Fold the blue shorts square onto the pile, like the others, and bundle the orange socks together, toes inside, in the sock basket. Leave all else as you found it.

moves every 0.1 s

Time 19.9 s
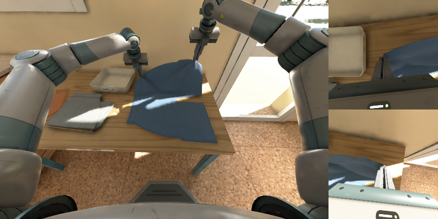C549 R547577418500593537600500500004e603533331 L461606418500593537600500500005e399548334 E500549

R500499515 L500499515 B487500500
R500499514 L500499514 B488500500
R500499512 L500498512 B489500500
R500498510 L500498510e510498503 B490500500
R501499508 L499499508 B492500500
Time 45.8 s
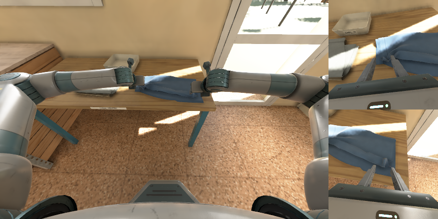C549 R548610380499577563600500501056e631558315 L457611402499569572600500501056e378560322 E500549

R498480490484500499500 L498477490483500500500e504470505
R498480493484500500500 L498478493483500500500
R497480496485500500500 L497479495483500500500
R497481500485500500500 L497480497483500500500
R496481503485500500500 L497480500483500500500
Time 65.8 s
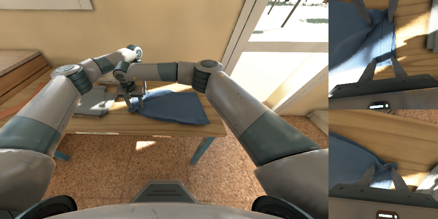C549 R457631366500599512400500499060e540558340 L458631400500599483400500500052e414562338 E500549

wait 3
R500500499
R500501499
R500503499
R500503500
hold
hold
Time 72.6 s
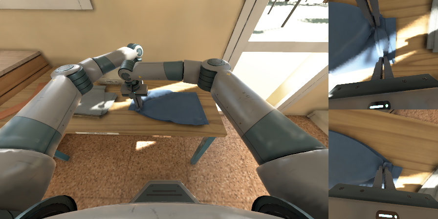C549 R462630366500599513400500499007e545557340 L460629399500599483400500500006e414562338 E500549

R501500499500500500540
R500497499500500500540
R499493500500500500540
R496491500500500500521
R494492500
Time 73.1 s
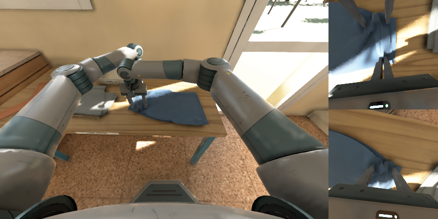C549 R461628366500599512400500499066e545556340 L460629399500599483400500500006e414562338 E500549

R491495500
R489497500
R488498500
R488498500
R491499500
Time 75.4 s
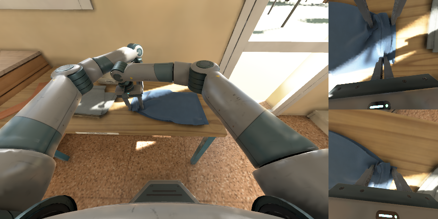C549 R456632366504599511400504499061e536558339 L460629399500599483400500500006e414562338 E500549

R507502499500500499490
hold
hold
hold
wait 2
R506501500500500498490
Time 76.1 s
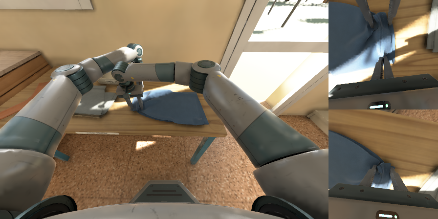C549 R457632366504599511400505499047e537558339 L460629399500599483400500500006e415562338 E500549

R508501500
R508501499500501498497
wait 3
R502502500
hold
hold
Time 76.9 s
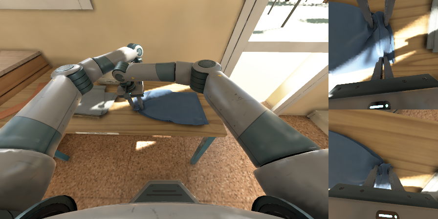C549 R459632366506599511400506499039e537558339 L460629399500599483400500500006e414562338 E500549

R505502500500500498490
R508502500500500497490
R508502500500500497490
hold
hold
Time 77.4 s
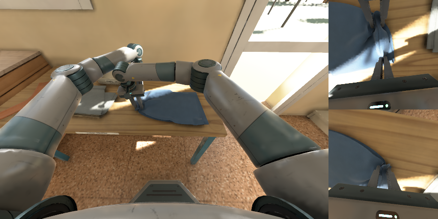C549 R461632367508599511400508499025e537557339 L460629399500599483400500500006e414562338 E500549

hold
hold
R502502499500500500500
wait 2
R506502499500500500490
R509502499500500499490
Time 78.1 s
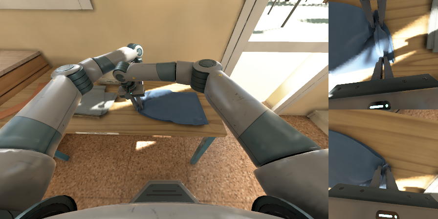C549 R461632367508599511400508499016e538557339 L460629399500599483400500500006e415562338 E500549

R508502499500500500492
R505502499500500500492
R502502499499500500495
R502502499499500499495
hold
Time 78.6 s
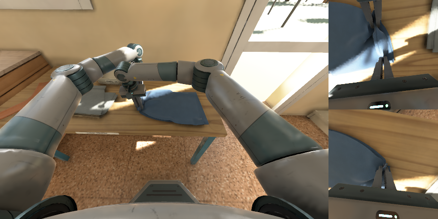C549 R463632367509599511400509499009e539557340 L460629399500599483400500500006e415562338 E500549

hold
hold
R502495499500500501500 L501493499
R502488499 L502486499
R502479499501500502500 L503477499501500500500e501485501
R502472498501500503500 L504471499501500500490
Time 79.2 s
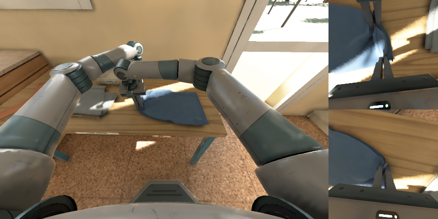C549 R463628366508599511400508499008e540555339 L460625399500599483400500500006e414559338 E500549

R502466498 L504466499
R502464499501500503500 L505464499501500500500
R502464499 L506464499
R504464499501500502500 L507464499
R505464499501500502500 L508465499501500500500
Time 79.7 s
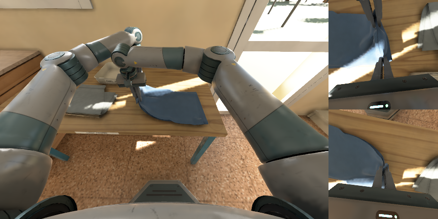C549 R464613366504599513400504499008e544546340 L462610399500599485400500500005e415550339 E500549

R507464499501500502500 L508465498
R506466499500500503500 L508466499
R507468499 L508468498
R507472499500500502500 L507473499
R506477499 L506478499501500501500
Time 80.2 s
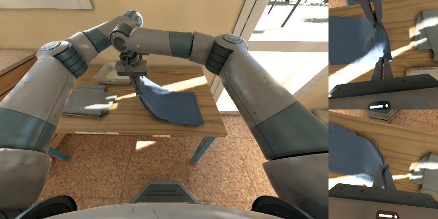C549 R466598366501599514400501499008e549538340 L465595399500599485400500499005e418543339 E500549

R503486499 L504486499
hold
hold
L500499499
hold
hold
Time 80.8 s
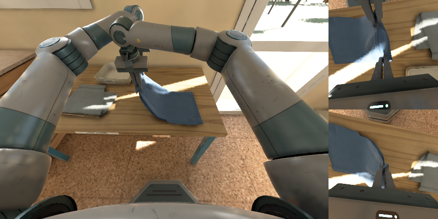C549 R467595366500599514400500499008e549536339 L466592399500599486400500499005e419541339 E500549

Re501499501 Le503498501
R501497498 L501497499
R501493499e501494500 L501493499e503492501
R501487499e501490500 L501487498e503489501
R501479499e500483500 L501480499e504481500
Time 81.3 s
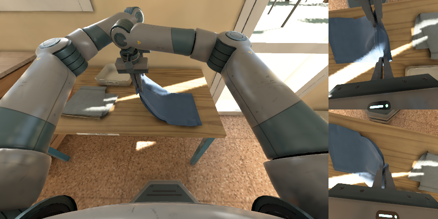C549 R467596366500599514400500499008e550538339 L466593399500599486400500499005e419542339 E500549

R500473498e500478500 L500474499e504478501
R500469498e500474500 L501469499e505474501
R500467499e500472500 L501467499e505472501
R501469499e500473500 L501468498e504472501
R501470499e500474500 L500470498e504473501
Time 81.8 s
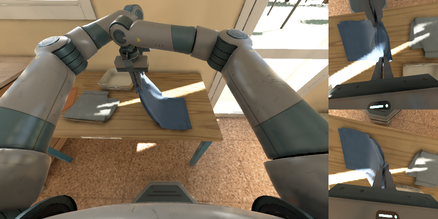C549 R467594366500599514400500499008e550537339 L466592399500599486400500499005e419541339 E500549

R501472499e500475500 L500471499e504474501
R501472499e500475500 L500472499e504474501
R501473499e500475500 L501473499e504475501
R501471499e500474500 L501471498e504474501
R501471499e500475500 L501471498e504474501
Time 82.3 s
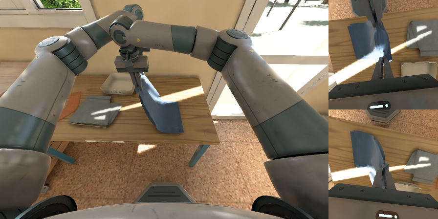C549 R467594366500599514400500499008e550537339 L466592399500599486400500499005e419541339 E500549

R501472498e500475500 L501472498e504474501
R501472498e500476500 L501473499e505474501
R501474499e500476500 L501474499e505475501
R500473499e500477500 L501474499e504476501
R501473499e500476500 L501472498e504476501
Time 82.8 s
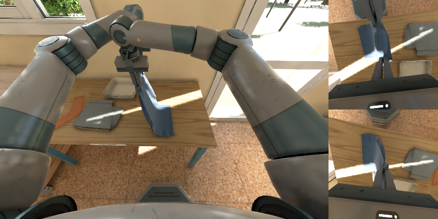C549 R467594366500599514400500499008e550537339 L466592399500599486400500499005e419541338 E500549

R500472498e500476500 L501472498e504475501
R501474498e500476500 L501474498e504475501
R501478498e500479501 L501478499e504478501
R501484499e500485501 L501484499e504484501
R501490499 L501491499e503491500
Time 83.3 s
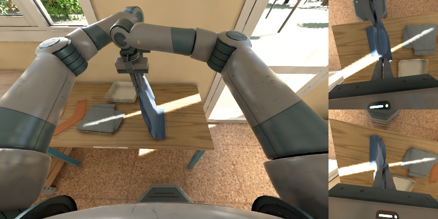C549 R467596366500599514400500499008e550537339 L466593399500599486400500499005e419541339 E500549

hold
hold
hold
L501497498
hold
hold
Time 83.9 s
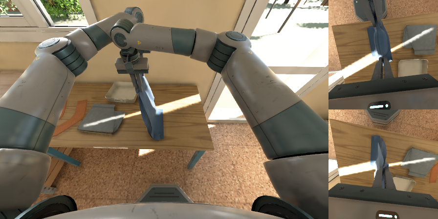C549 R467596366500599514400500499008e550537339 L466594399500599486400500499005e419541338 E500549

hold
hold
R503490498 L506490499
R506481498501500501500 L511481499
R509475497 L515475499
R511475497 L515475498e520483500
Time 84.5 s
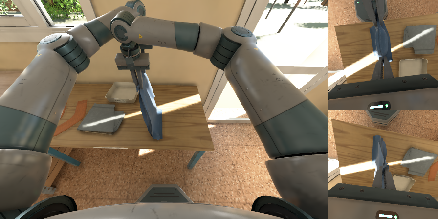C549 R469590366499599514400500499008e552534339 L470588399500599486400500499005e422538339 E500549

R511476497500501500500 L515476497e519481499
R510476497 L512477498e518481498
R511477496 L512478497
R512479496 L510479496
R514480496 L509480495
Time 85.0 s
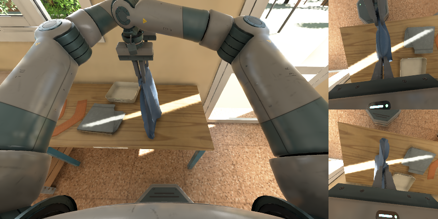C549 R474581365500599514400500500008e555528338 L475578399500599486400500499005e428530338 E500549

R513481495500499500500 L508481494500499499500
R514482495500496500500 L506482493500495500500e508488498
R515483494500492500500 L505483493500491500500e505485496
R517484493500489500500 L505483493500489500500e504486496
R518484493500488500500 L505484492500488500500e503489497
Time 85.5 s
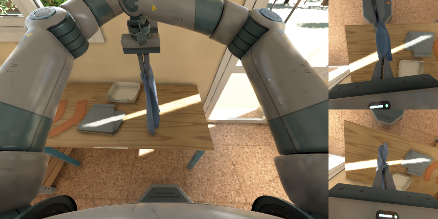C549 R480573363498599515401500490008e562525337 L477571396502599486401500489005e429524337 E500549

R519484493500488500500 L505485491500488500500
R519485493500488500500e521491496 L504486491500488500500
R520486493500487500500e524484493 L504486490500488500500
R520487493500487500500e523486493 L505487490500488500500e498492497
R520489493500488500500 L505488489500488500500e497489495
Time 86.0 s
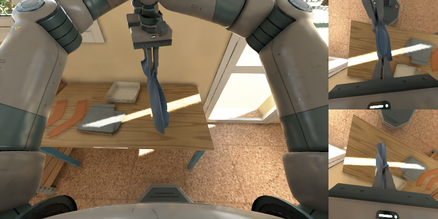C549 R489568360495599514404500470008e572520335 L479565393504599487405500470005e427520335 E500549

R519489494500488500500 L504489489500487500500e496489495
R519491496499486500500 L503491489500485500500e494492496
R519491497499483500500 L503491488500483500500
R519492497500481500500 L502492487500482499500
R519492497500481499500 L501492486500481499500
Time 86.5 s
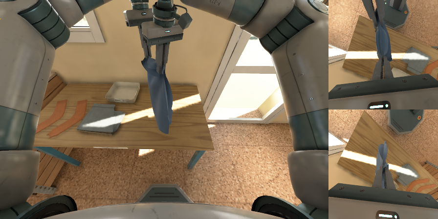C549 R497564359492599512415499448008e582520334 L480562388507599488415500448005e422516333 E500549

R520492497500481499500 L501492485500481500500
R519493498500481499500 L501493484500481500500
R519494498500481500500 L500494484500481500500
R518495499500481500500 L500495483500481500500e486494494
R517496500500481500500e516501495 L500495483500481500500e487493493
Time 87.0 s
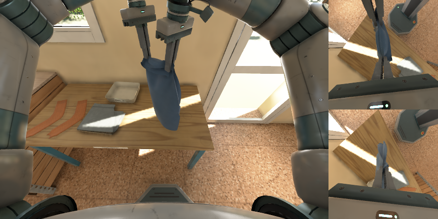C549 R505562359489599510434500425008e590522332 L480559381510599491434500425005e414513330 E500549

R515496500500481500500e515494493 L500496483499482500500e488494494
R513496501500482500500e512495494 L500496484500482499500e489495495
R511497501500482500500 L501497484500482499500e489496495
R511498502500482500500 L501498485500481500500e490495494
R510498503500481499500 L501498485500481500500
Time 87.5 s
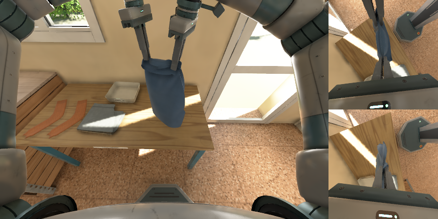C549 R511561361487599506458500409008e596521330 L481558375513599495459501409004e407510327 E500549

R509498503500481499500 L502498484499481500500
R508498504500481500500 L502498483500482500500
R508498504500482500500e504501499 L501498483500482500500
R507498504501482500500e504495497 L502498483500482500500
R506498505501482500500e502495498 L502498483499481500500
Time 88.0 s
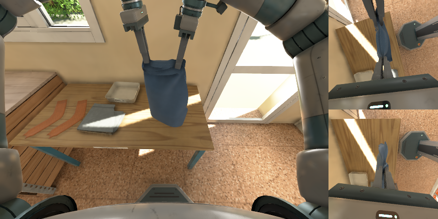C549 R515561363486599502486500401008e598522330 L482558368514599499486501401004e402506323 E500549

R505498504500482500500 L502498484499483500500e494500497
R503498504500488500500 L501499489500488500500
L500500494
hold
hold
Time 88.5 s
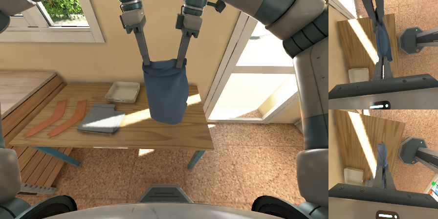C549 R516561365485599500499500400008e598522330 L482558365514599500500500400004e400506322 E500549

hold
hold
hold
L499498499
hold
